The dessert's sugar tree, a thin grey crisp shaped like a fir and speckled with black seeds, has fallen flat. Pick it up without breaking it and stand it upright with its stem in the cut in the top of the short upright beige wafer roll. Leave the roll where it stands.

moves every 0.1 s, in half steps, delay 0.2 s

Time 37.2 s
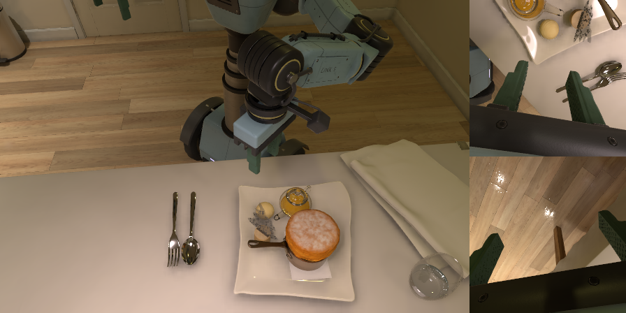C551 R421600456500600500576500435110e387565520 L513619345501600502434502425045e563591393

hold
hold
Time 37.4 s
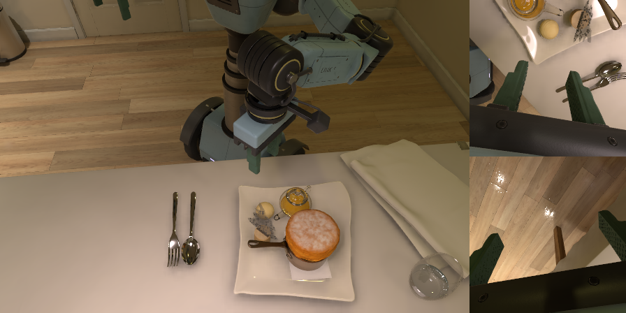C551 R421600456500600500576500435110e387565520 L513619345501600502434502425045e563591393

hold
hold
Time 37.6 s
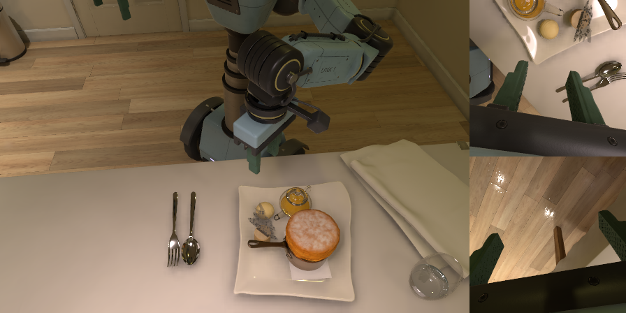C551 R421600456500600500576500435110e387565520 L513619345501600502434502425045e563591393

done
